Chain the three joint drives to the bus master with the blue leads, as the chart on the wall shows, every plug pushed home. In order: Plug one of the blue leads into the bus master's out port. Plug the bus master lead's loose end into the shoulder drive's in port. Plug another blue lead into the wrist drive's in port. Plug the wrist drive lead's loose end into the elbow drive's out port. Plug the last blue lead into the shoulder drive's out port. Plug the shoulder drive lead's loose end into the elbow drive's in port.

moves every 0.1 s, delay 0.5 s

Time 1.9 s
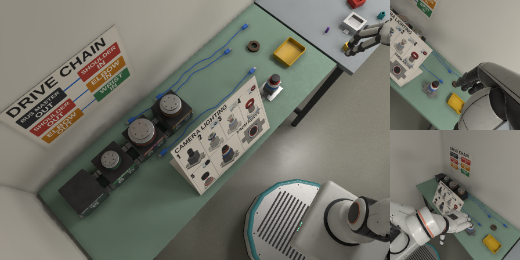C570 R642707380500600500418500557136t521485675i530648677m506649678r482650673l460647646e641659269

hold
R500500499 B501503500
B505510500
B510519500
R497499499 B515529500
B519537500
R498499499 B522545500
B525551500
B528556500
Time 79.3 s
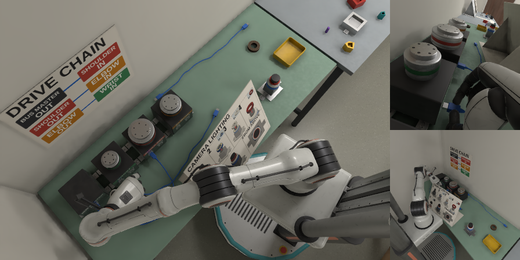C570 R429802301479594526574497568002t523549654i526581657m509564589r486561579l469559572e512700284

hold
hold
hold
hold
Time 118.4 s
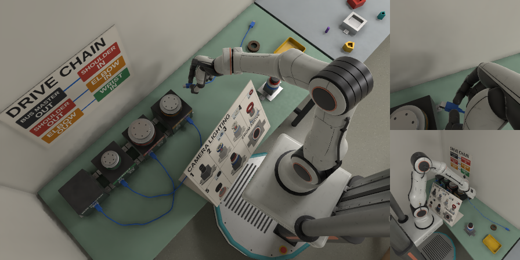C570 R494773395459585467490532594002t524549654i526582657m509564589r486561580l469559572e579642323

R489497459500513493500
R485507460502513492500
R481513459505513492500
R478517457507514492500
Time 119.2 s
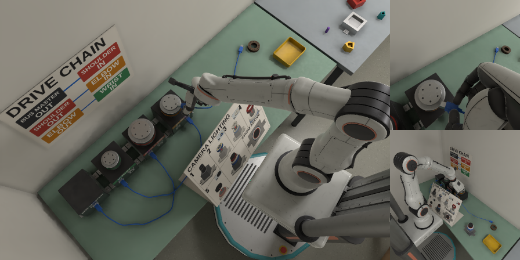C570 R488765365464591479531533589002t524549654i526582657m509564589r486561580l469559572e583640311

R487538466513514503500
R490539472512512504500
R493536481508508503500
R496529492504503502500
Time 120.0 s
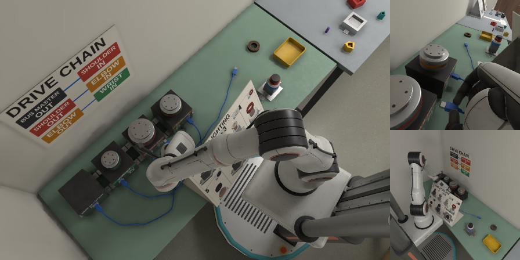C570 R473791336470592526571503571002t524549654i526581657m509564589r486561580l469559572e539658300

R499503501
hold
hold
hold
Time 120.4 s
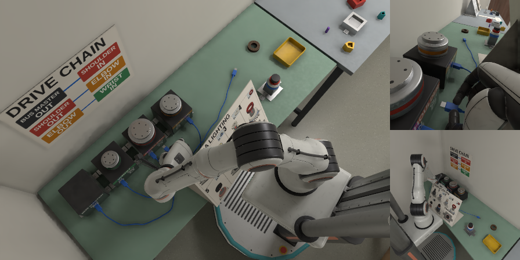C570 R470800336469591529571502570002t524549654i526581657m509564589r486561580l469559572e534662299

hold
hold
R502499501
hold
hold
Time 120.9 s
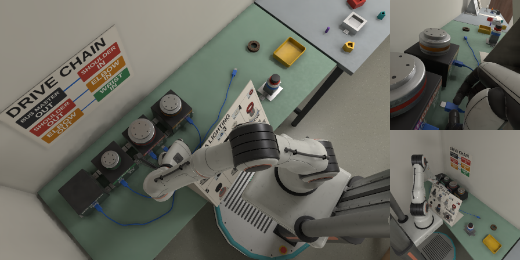C570 R470801336469591528571502570002t524549654i526581657m509564589r486561580l469559572e533663300

R500499501
R499499502500502500500
R497499504500504500500
R497499504
R498499503
R498499502
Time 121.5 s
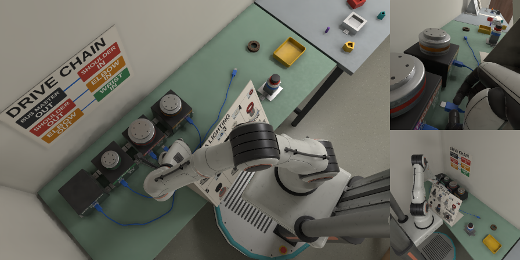C570 R470801336469591528571502570002t524549654i526581657m509564589r486561580l469559572e533663300

R498499502
R499500503
R499499503
R499499502t503513495i504484490
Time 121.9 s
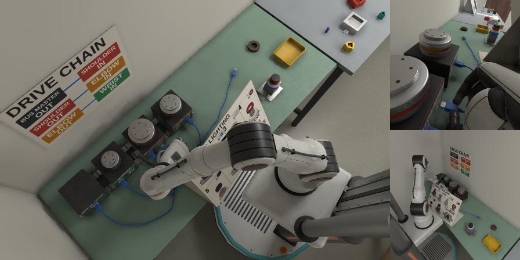C570 R468801338471591529574502567002t524549654i526581657m509564589r486561580l469559572e532664300

hold
hold
R499499501
R497499502t502513495i499483489
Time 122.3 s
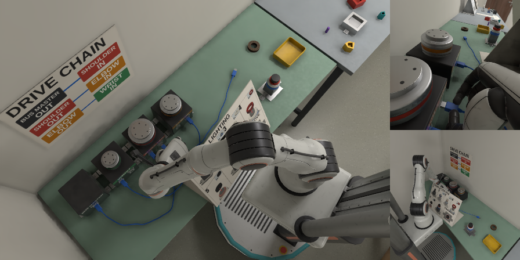C570 R468801339471591529574502567002t524549654i526581657m509564589r486561580l469559572e531665301

R495499504i499482489
R494499506
R493499507t505514495i504483490
R492499507
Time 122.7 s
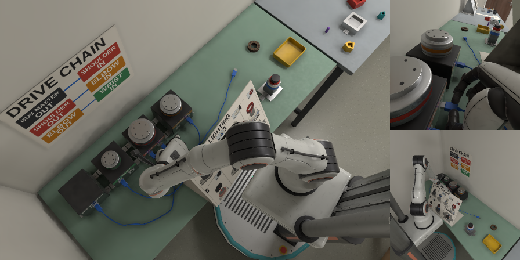C570 R468802339471591529574502567002t525549654i530581657m509564589r486561580l469559572e531665301

R491500507t505515493i502484491
R491501507
hold
hold
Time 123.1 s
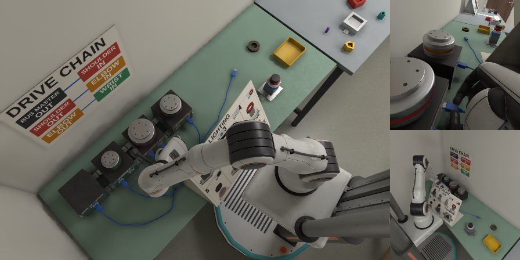C570 R467801340470591529573502568002t522549654i527581657m509564589r486561580l469559572e531665301

R493501504
R495501502
R498501499
R500502497
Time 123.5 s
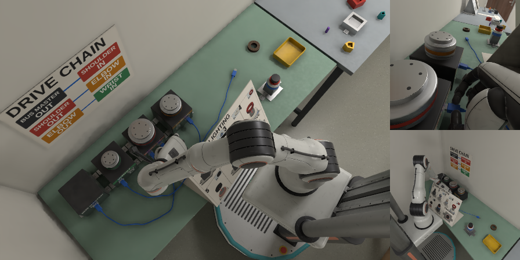C570 R466801341470591529574503568001t519550653i528581656m509564589r486561580l469559572e531665302

R502501496
hold
hold
Rt503515493
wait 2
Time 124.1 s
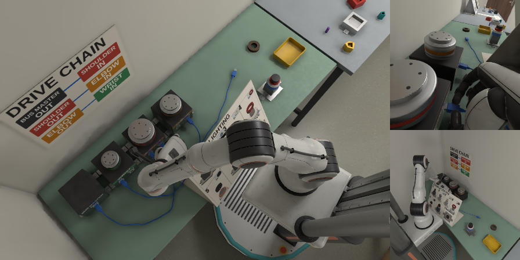C570 R466801340470591529574503568002t521550653i528581657m509564589r486561580l469559572e531665302

Rt502508497i500491496
Rt501500500i500499500
Rt500499500i500501500
Rt500498500i500502500
Rt500498499i500502499
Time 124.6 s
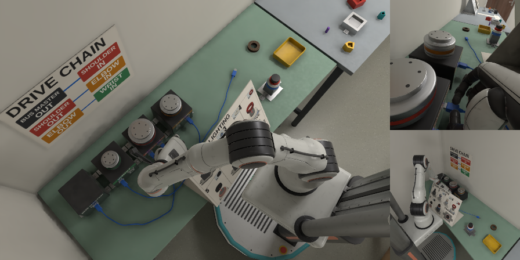C570 R466801340470591529574503568002t522549654i528581657m509564589r486561580l469559572e531665301

hold
Rt500498500
hold
R503500499499500499500
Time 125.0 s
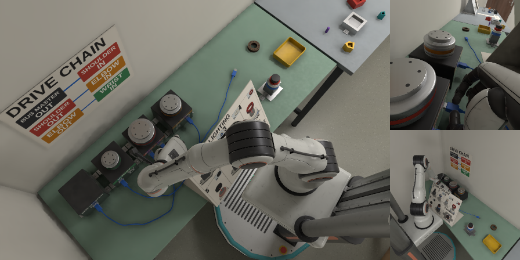C570 R466801339470591529574503568005t522547654i528584657m509564589r486561580l469559572e531665301

R505500497495498497500
R506500497492497496500
R506499497491497495500t500501500
R506500496490497495500t501502500i500501500m500500502r500499501l500499501
R506501497490498495500i499501500m500499508r500497504l501497504
R505501499493498496500r500497505
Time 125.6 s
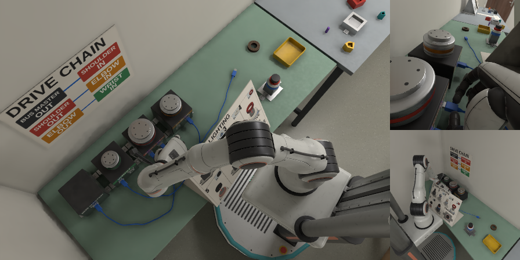C570 R467801339472592526573503568007t522546654i528585656m509564589r486561580l469559572e532664302

Rt501500501i498501500m500500508r500498509l502497505
Rt501500501m500499507l501499506
Rm500499506r500499506
Rt501505500i500495500m499500505r500500505l500500505
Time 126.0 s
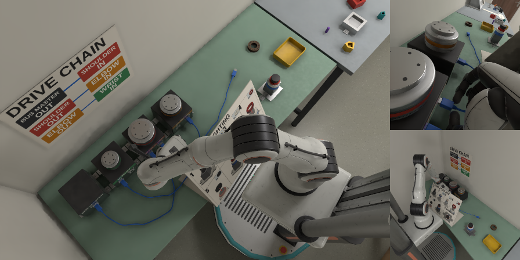C570 R470802336478597512571508570006t522547654i528585656m509563593r486560581l469558574e534662305

Ri500495500
Rt501504500i500495500r500500502
Rt500503500i500495500
Ri500495500
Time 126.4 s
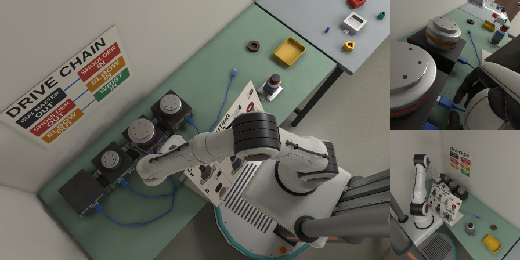C570 R470802336479597509570508571005t523547654i526586657m509562603r486557591l470555581e534662305

Rt500503500i501495500
Rt500503500i501494499
Rt500499500i500499499
Rt501505497i501493496m500500499r500500498l501501499
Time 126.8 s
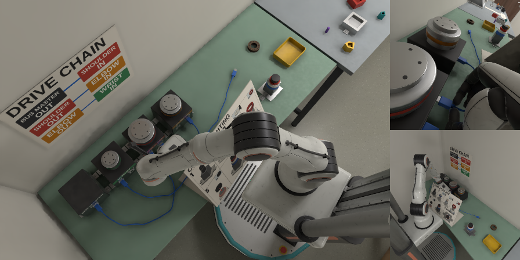C570 R470802336479597509570508571000t524552654i526581657m509562605r486557594l470555584e534662305

Rt502511494i502488493m500500495r500500496l501501497
Rt502516492i503484491r500500496l501501496
R501499500t502515493i503486492m500500495r500500496l501501496
Rm500500496r500500496l501501497
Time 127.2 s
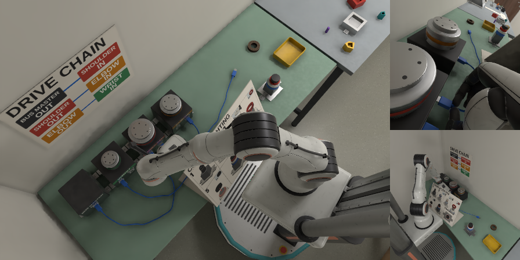C570 R470802336479597509570508571000t524554655i526578658m509562605r486557594l470555584e534662305

Rm500500496r500500496l500501497
Rm500500496r500501496l500500497
Ri500486492m500500496r500501496l500501497
R499499501m500500496r500501496l500501497
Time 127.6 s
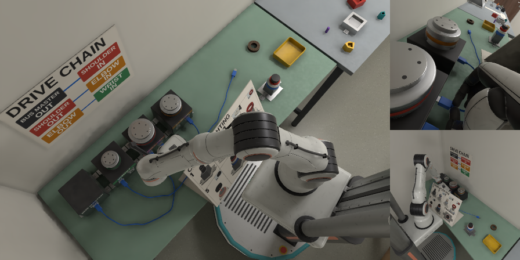C570 R470802336479597509570508571000t525555654i527576656m509562600r486557590l470556580e534662305

R498499502m500500496r499501496l500501497
R496499503m500501497
R495499505m500501497r499502498l500501498
R493499506
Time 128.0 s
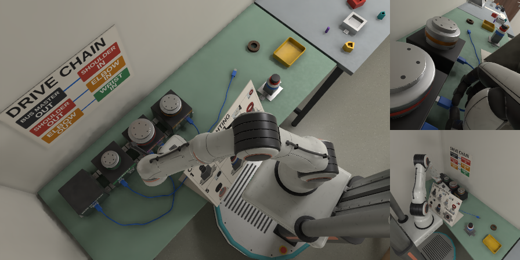C570 R470802336479597509570508571000t525556654i529576657m509562594r486558584l470557576e534662305

R492499507
R493499506m500501500r500502499
R496499505
R496499506
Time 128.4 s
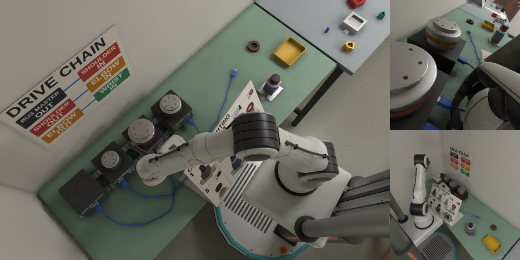C570 R470802336480597509570508571000t524556654i527576657m509563590r486559581l469559573e534662306

R496500506
hold
hold
R497500504
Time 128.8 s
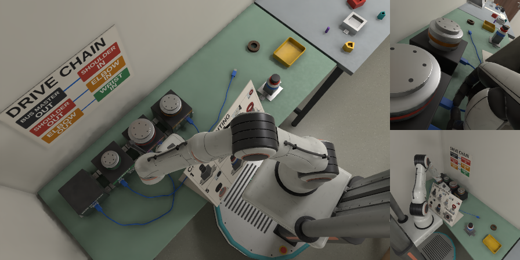C570 R469802337479597509570508571000t523556654i527576657m509564589r486561580l469559572e533663306

R498500502
R499500501
R499499500
hold
hold
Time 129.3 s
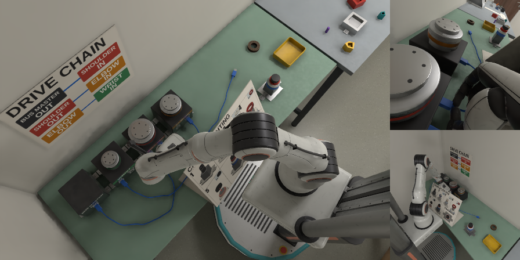C570 R469802337479597509570508571000t523555654i527576656m509564589r486561580l469559572e533663306

hold
Rt503512494i502488493m500500501r500500501l500500501
R499500501t502505497i500495496m500498507r500498506l500500504
Rt501498500i499504499m500498512r500496512l501497509
